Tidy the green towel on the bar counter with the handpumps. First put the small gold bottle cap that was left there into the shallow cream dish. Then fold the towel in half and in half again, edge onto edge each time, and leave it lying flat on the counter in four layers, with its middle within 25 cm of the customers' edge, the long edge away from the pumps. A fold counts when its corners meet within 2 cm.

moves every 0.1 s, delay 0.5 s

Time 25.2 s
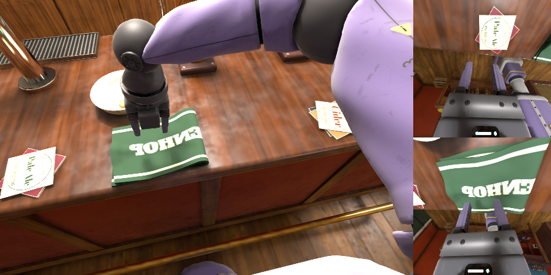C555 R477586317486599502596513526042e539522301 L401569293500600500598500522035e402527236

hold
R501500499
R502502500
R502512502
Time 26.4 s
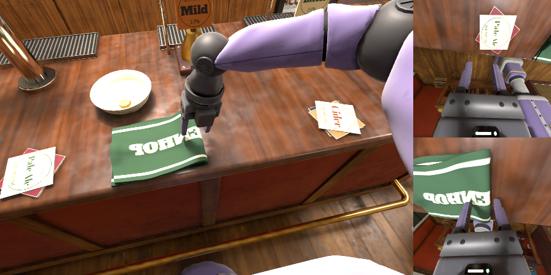C555 R493596322483598498595517528042e549529301 L400569293500600500598500522035e402527236

hold
hold
hold
R500499499
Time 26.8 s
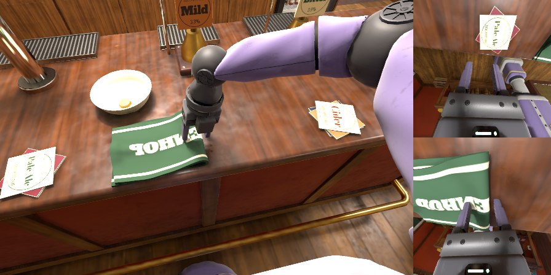C555 R493599323483598499595517528042e549530301 L400569293500600500598500522035e402527236

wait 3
R502500498500500500460
R502500498500500500460
R501499499500500500460
R501499499500500500461
hold
hold
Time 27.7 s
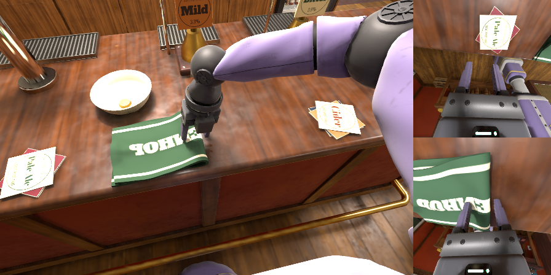C555 R493599323483598499595517528042e549530301 L400569293500600500598500522035e402527236

hold
hold
hold
hold
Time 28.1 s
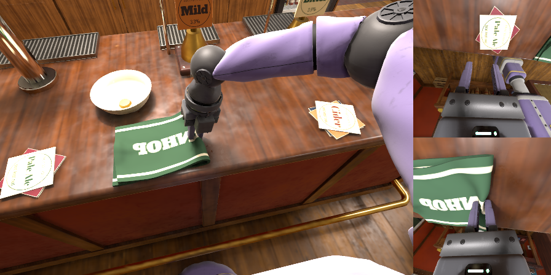C555 R493599323483599498595517528004e549530301 L400569293500600500598500522035e402527236

R497489497500501500500
R491478495501502499500
R485473493501501498500
R481473493501500497500
R477476492501500497500
R473480491501501497500
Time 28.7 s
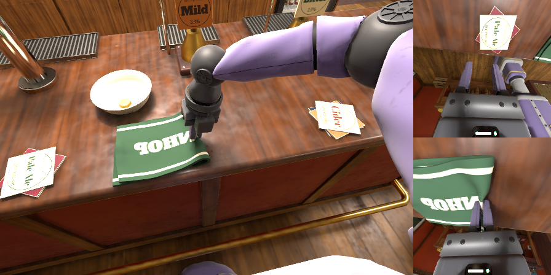C555 R492596322483599499595517527004e548529301 L400569293500600500598500522035e402527236

R470486491501500497500e465493497
R469491490501500497500e462496495
R469498490501500497500e463503493
R469505490501500497500e460509491
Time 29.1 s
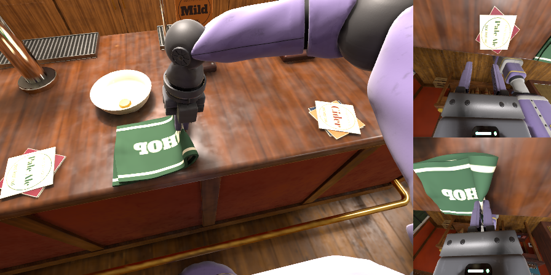C555 R484586320487599500596512526004e541523301 L400569293500600500598500522035e402527236

R471512490501500497500
R474517491502500497500
R481519493502500498500
R488517495502500499500
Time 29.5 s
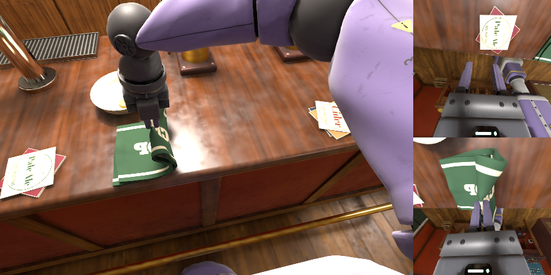C555 R470582316493600501596507526004e526521299 L401569293500600500598500522035e402527236

R496510497502500500500
L502499499
hold
hold
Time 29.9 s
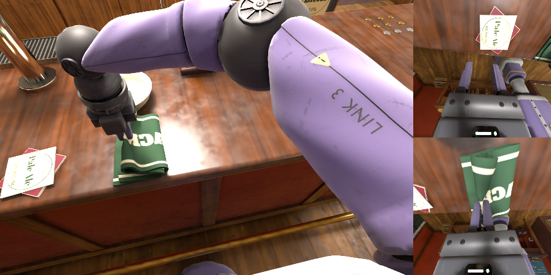C555 R458589313497600503597502526004e512528294 L401569293500600500598500522035e403527236

hold
hold
hold
hold
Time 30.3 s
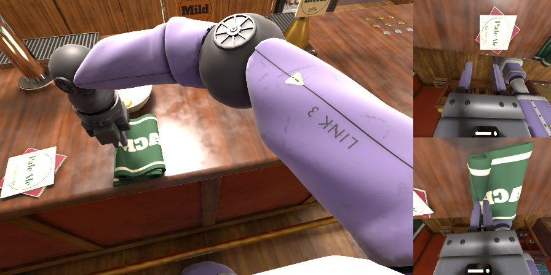C555 R456592312497600504597502526004e510530293 L401569293500600500598500522035e402527236

R503500498
hold
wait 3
R502499499500500500522
hold
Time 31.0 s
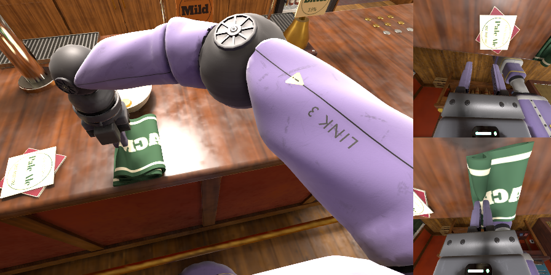C555 R456592312497600504597501526004e510530293 L401569293500600500598500522035e402527236

hold
R503499498
hold
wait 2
R487498494504500505500
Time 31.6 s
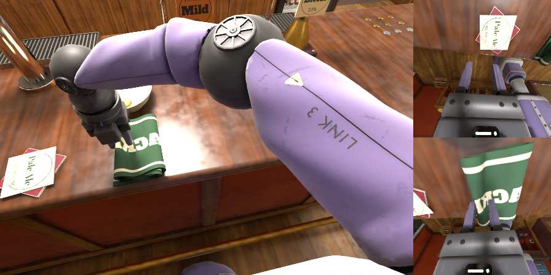C555 R456592312497600504597501526026e510530293 L401569293500600500598500522035e402527236

R474494491507500509500
R476483492506500508500
R487473494504500506500
R506469496501500502500e508479502
R525469498498500498500
